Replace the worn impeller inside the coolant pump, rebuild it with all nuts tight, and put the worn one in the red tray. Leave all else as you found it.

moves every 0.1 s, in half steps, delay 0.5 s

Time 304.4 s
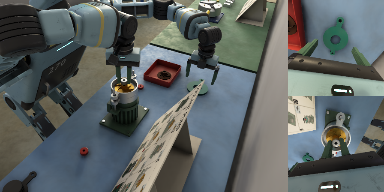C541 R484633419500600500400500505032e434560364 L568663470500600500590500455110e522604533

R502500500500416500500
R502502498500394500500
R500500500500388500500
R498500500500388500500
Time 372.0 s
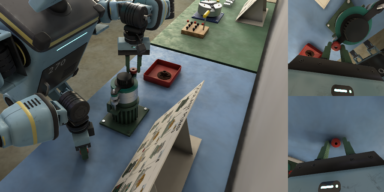C541 R451677373500600500462500593042e393607325 L493630435500600500401500489029e521595504

R500482500 L498484500
R500464502 L500468502e493462505
R503438505498498498500 L500450514e491444519
R507418509 L499440532e493452531
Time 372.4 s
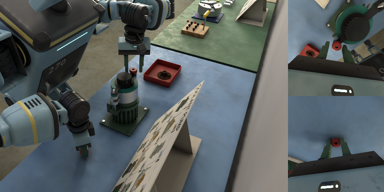C541 R452677373500600500462500593028e393607325 L493630435499600500400500490042e521595504

R512404516500496500500 L498456562e501478555
R515400521500494502500 L495480588e505494580
R518400523500492502500 L495492603
R518400525500492502500 L495492605
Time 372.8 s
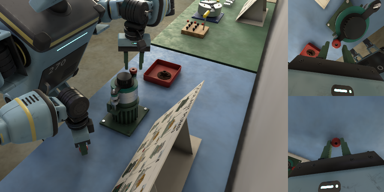C541 R452671373500600500462500592028e393606325 L493626435499600500400500491042e520592505

R518398525500492500500e530446517 L493490604
R520400526500494500500e531442521 L493490602
R525404533500494500500e540446527 L492492594
R533416544500492500500e551450533 L495494580
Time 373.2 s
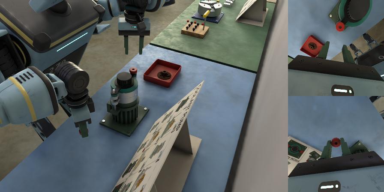C541 R455648377501600500458501591028e397595326 L492618453500600500400500490042e520586521

R547446559500492500500e568458540 L497496556
R559476573500492500500e583468548 L498496534
R561498573500494500500e581482548 L499500516
R554506564502494500500e569490546
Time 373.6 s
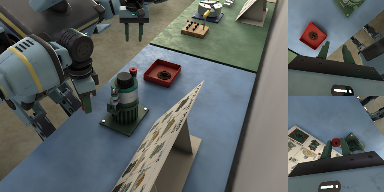C541 R459629382501600500454501589028e402586329 L491616472500600500400500490042e519587537

R537504545
R522502528500498498500
R510500512
hold
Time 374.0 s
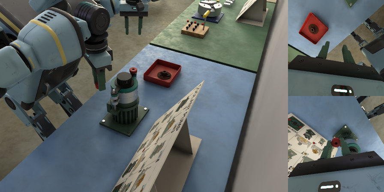C541 R469619395500600499449501586028e416577338 L490615483500600500400500490042e516589550

R500500500
hold
hold
hold
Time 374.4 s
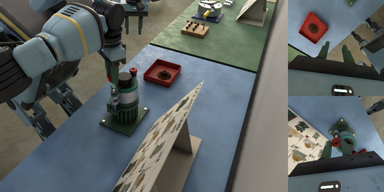C541 R477620404501600500447501585028e428575345 L490615483499600500400499491042e515589550

hold
R498512500500500502500
R498524498
R500532498
R501532496
R498532498
R498530500
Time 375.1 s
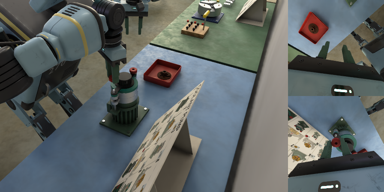C541 R477620404500600500447500585028e428576346 L490615483499600500400499491042e515589550

R500522500
R500514500e498500498
hold
L500500500
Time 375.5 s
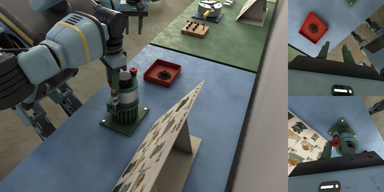C541 R477626403500600500447500585028e429579345 L490615483499600500400499491042e515589550

hold
hold
R500504500500542500500
R500504500500586500500e493484503
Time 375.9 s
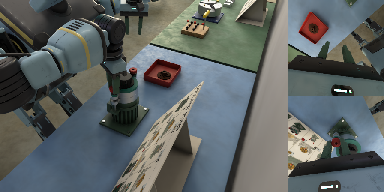C541 R477630403500600500447500585028e429581344 L490615483499600500400499491042e515589550

R500504500500604500500
R500504500500604500500e491476505
R500504498500604500500
R500504498500606500500e491476507
R498504498500606500500
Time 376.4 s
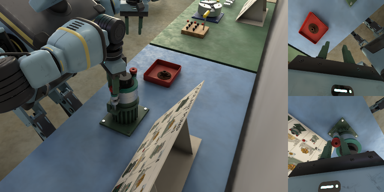C541 R477630403500600500465500594028e428579344 L490615483499600500400499491042e515589550

R498504498500606500500e490474509
R498504498500606500500
R498504498500606500500e490474511
R498504498500606500500e495488505
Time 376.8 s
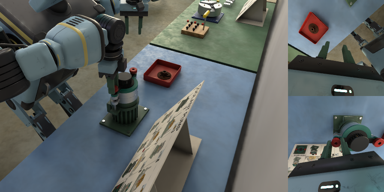C541 R477630403500600500540500592028e427574346 L490615483499600500400499491042e515589550

R498504498500606500500
R498504498500606500500e498494502
R498504498500606500500e500504498
R498504498500606500500
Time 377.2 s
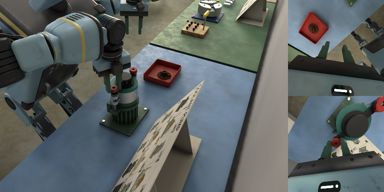C541 R477630404500600500589500546028e425570347 L490615483499600500400499491042e515589550

R496504497500606500500e501506496
R496504497500606500500
R496504497500606502500e502504498
R496504497500606502500
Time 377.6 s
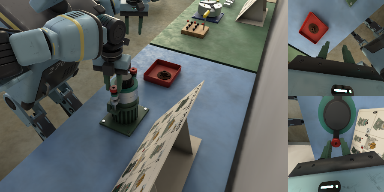C541 R477630404500600500592500461028e424567348 L490615483499600500400499491042e515589550

R496504497500606502500e500500500
R496504497500606502500e502502500
R496504497500606502500
R496504499500604502500e502502500
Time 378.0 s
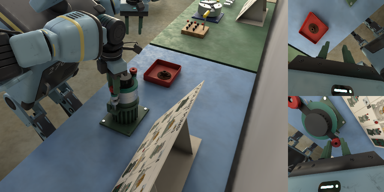C541 R477630404500600501547500412028e424567348 L490615483499600500400499491042e515589550

R496504499500604502500
R496504499500606500500e503508496
R496504499500606500500
R498504500500606502500
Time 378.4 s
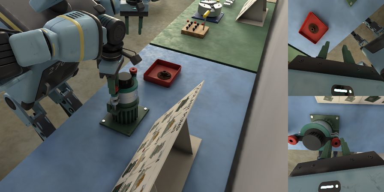C541 R477630403500600500463500407028e424566348 L490615483499600500400499491042e515589550

R498504500500598502500
R498504500500562500500
R498504500500524500500
hold
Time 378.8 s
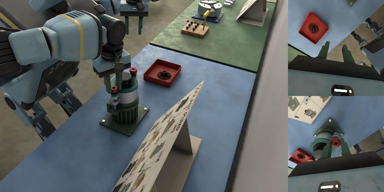C541 R477630403500600500413500451028e424567348 L490615483499600500400499491042e515589550

hold
R498504500500500500510
R498504500500500500508
hold
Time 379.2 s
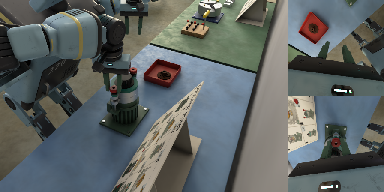C541 R477631403500600500401500514028e423564350 L490615483499600500400499491042e515589550

hold
R500500500500492500500
R500500500500454500500e511530486
R500500500500412500500
